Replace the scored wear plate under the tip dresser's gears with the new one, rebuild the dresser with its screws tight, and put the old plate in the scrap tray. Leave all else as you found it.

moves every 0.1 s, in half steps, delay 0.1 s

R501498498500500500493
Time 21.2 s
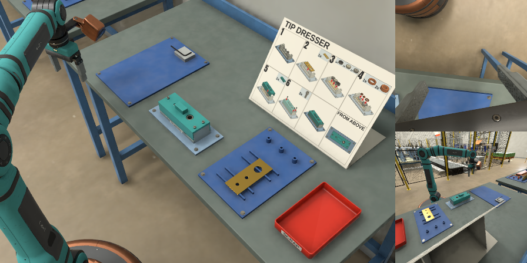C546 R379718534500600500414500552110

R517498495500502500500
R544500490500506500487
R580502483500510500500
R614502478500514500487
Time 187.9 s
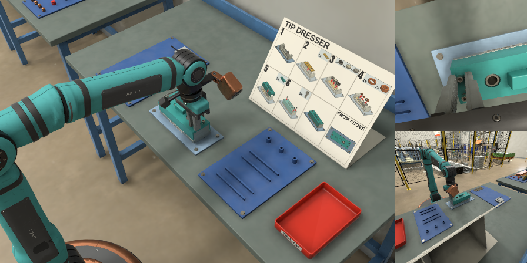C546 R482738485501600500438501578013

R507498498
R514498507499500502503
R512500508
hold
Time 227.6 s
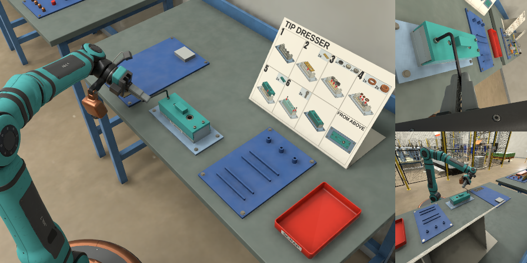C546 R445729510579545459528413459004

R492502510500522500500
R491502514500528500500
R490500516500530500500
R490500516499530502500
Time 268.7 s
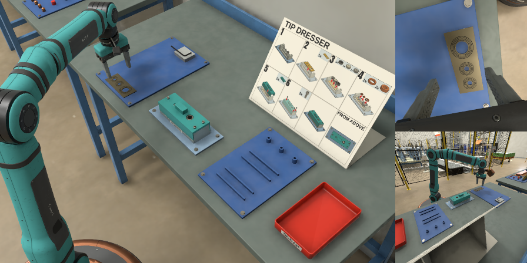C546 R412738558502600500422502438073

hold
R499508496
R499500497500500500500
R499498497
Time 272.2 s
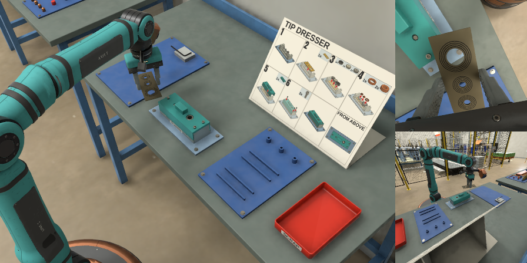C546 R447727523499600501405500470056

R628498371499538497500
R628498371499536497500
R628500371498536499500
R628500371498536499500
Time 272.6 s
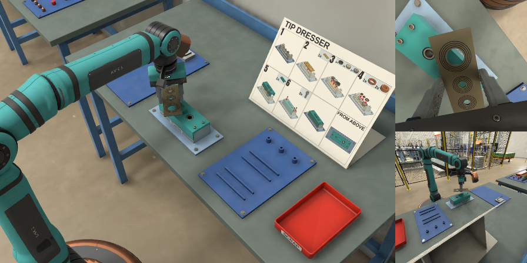C546 R467727503499600501400499490056

R628498371498538499500
R628498371499538497500
R628498371499538497500
R627498373497538497500
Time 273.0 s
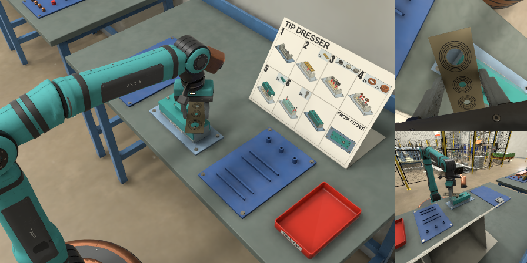C546 R487727483499600501401499510056

R627498373496538499500
R629498374498538499500
R628500371498536499500
R628498371499536497500
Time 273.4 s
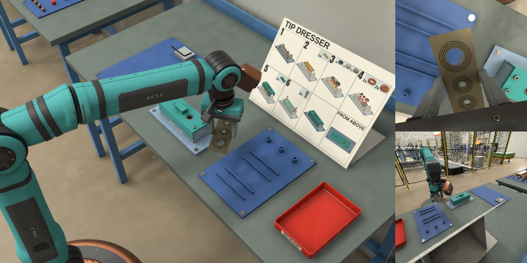C546 R507727464499600501405499531056

R628500371498536499500
R628498371498538499500
R627498373498538499500
R627500373498538499500
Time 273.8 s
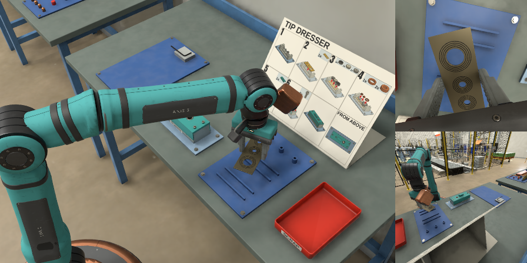C546 R527727444499600501413499549056

R627500373497538497500
R628500371499538497500
R625500372498536499500
R615514383498534499500
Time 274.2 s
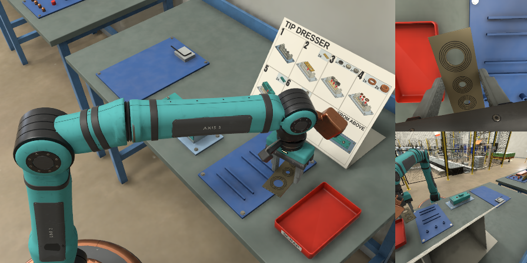C546 R547727424500600501425499566056

R598530401498528499500
R569544431498520499500
R540550459
R517538483
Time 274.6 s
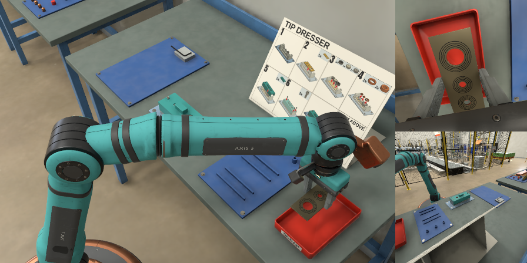C546 R564731408499600501437499578056

R505522493
hold
hold
hold
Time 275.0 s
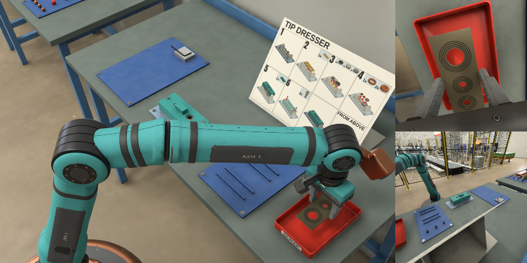C546 R566736406500600500438500579056

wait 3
R496496501
R495496502
hold
hold
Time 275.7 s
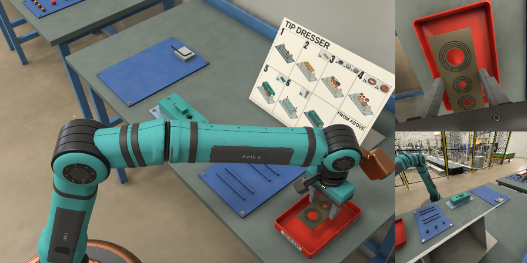C546 R566736406500600500438500579056

hold
R493522502
R490548505
R489570507
R492574506
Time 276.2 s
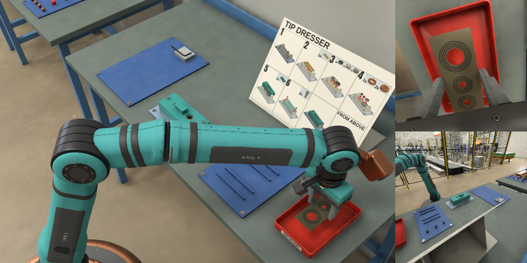C546 R565739406500600500438500579056

R495564502
R497548501
R498528499
hold
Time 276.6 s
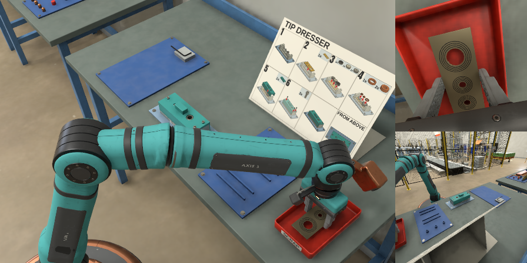C546 R565750407499600500438500579056

hold
hold
hold
R498498499501500498514
hold
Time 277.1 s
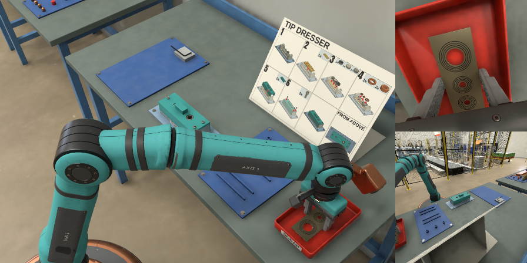C546 R565752407500600500438500579056

hold
hold
R496492499
R496472501
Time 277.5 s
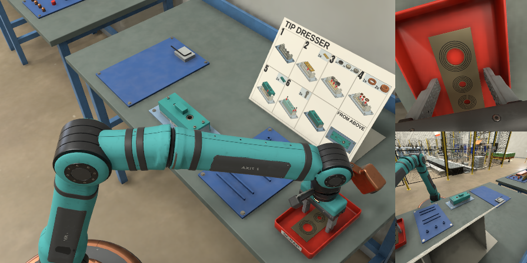C546 R565752407500600500438500579070

R494444500
R485410499
R469388498
R440382496
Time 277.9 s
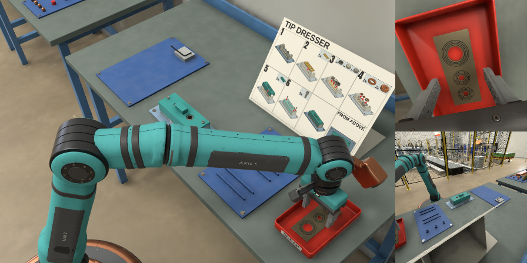C546 R564744407500600500438500579070

R412390497
R394400495
R391412496
R406428495
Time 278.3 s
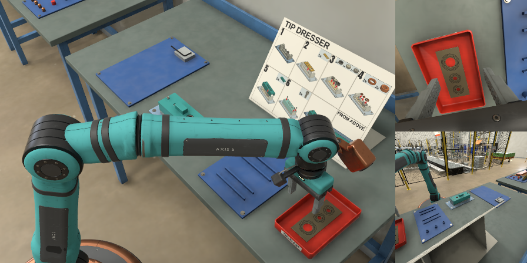C546 R551727406501600500438500579070

R427446496
R455466497
R475482500499500502500
hold
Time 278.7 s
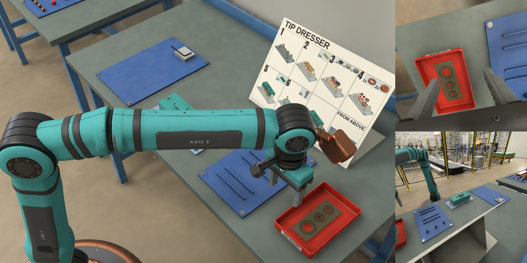C546 R540719406501600500438500579070

hold
hold
hold
hold
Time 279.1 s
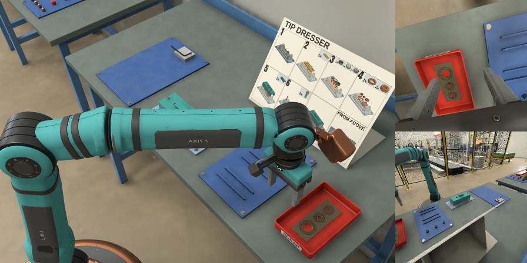C546 R540719406500600500438500579070

hold
hold
hold
hold
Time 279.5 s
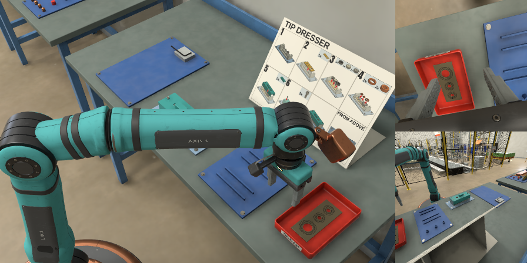C546 R540719406500600500438500579070

done
